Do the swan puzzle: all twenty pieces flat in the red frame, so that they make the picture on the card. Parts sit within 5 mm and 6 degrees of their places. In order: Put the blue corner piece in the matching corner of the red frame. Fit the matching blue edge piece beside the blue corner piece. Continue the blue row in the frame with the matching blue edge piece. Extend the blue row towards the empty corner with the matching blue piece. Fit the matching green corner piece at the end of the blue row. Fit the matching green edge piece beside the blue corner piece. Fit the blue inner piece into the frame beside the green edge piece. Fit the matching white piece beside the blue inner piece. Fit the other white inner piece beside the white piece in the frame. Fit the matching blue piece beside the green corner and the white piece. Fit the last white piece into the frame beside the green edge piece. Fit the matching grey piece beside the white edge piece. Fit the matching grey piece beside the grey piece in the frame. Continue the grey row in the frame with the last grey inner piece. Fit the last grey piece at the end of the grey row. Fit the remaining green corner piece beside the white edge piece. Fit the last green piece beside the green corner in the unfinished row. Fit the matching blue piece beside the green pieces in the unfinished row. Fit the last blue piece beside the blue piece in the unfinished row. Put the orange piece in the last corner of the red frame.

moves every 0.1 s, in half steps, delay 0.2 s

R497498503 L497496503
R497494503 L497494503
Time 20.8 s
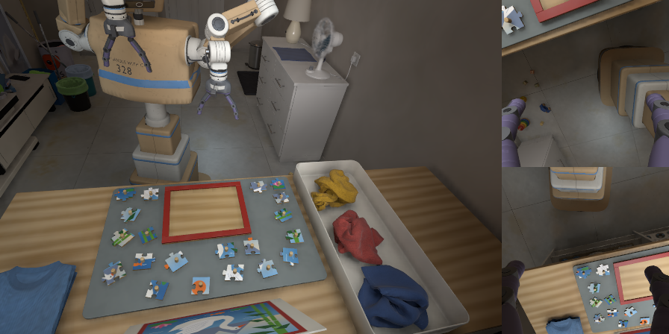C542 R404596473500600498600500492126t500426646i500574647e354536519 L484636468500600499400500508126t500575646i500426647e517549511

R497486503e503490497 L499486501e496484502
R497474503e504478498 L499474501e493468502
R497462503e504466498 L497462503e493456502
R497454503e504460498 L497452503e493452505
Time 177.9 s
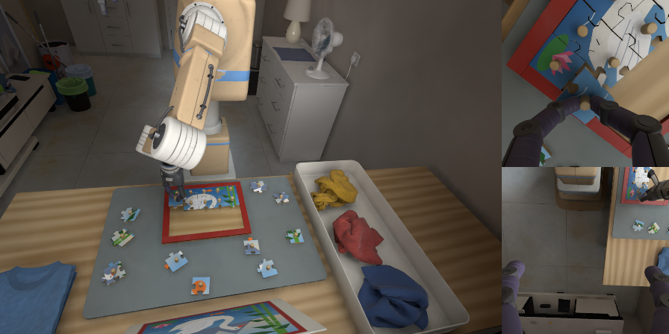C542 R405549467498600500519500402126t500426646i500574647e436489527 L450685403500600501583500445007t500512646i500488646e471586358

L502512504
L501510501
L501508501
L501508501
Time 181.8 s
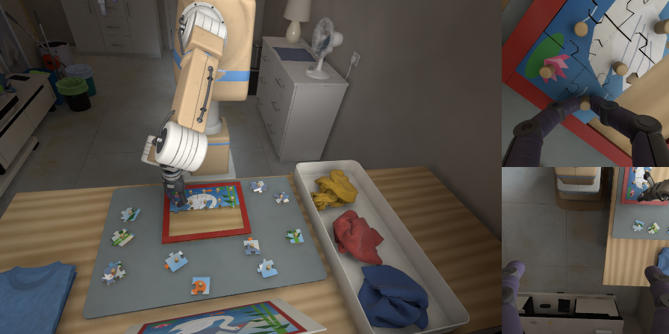C542 R405549467498600500519500402126t500426646i500574647e436489527 L451693403501600501583500445007t500512646i500488646e472590360

Lt500496498i500506497
Lt500501500i500501500
Lt500502500i500498500
Lt500504500i500496500
Lt500509500i500490500
Lt500509500
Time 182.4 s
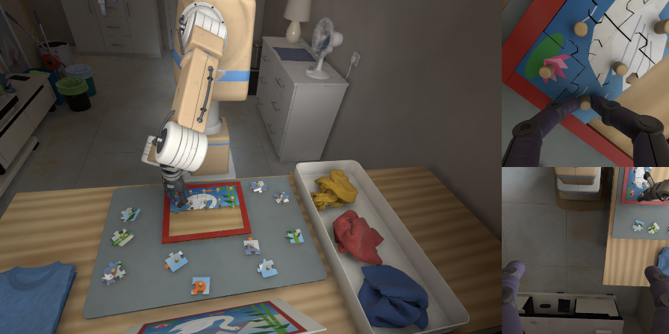C542 R405549467498600500519500402126t500426646i500574647e436489527 L451693403501600501583500445011t500514646i500486647e472590360

Lt500506500
hold
hold
hold
hold
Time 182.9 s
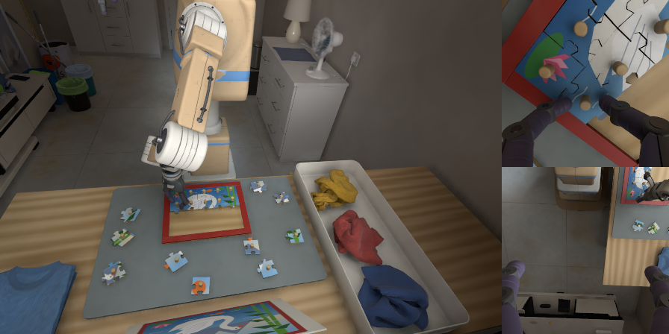C542 R405549467498600500519500402126t500426646i500574647e436489527 L451693403501600501583500445029t500523646i500477647e472590360

L501494501
L501488501
L500482503
L500476503
L501470501
L501468501
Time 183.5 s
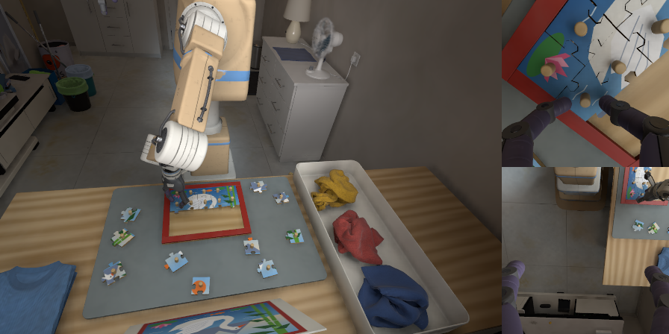C542 R405549467498600500519500402126t500426646i500574647e436489527 L451691403500600501583500444029t500523646i500477647e472588359

L501474501
L501482501
hold
hold
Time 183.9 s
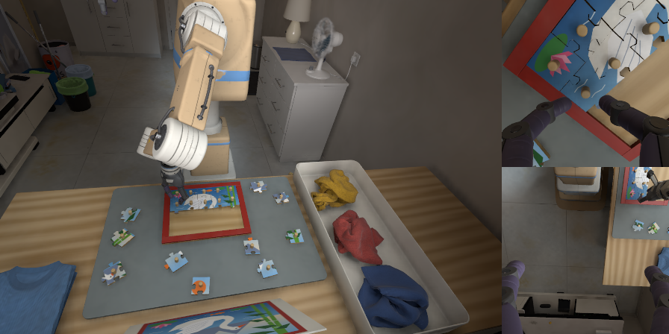C542 R405549467498600500519500402126t500426646i500574647e436489527 L451685402500600501583500444029t500523646i500477647e472586358

hold
L497498497500504500500
L487498491500508500500
L473498479500516500500
L463498467499524501500
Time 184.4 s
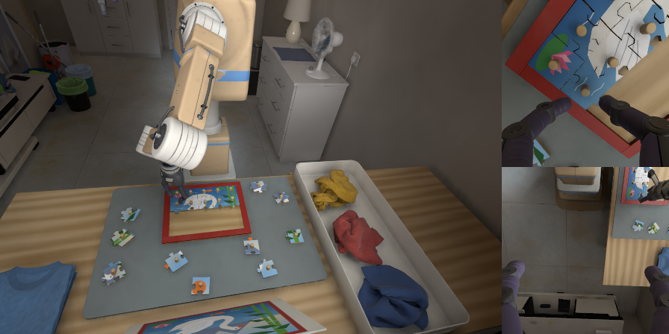C542 R405549467498600500519500402126t500426646i500574647e436489527 L450685402500600501582500443029t500523646i500477647e472585357

L451496456499530501500
L445496451500532500500
L443496449499534499500
L442496448499536499500
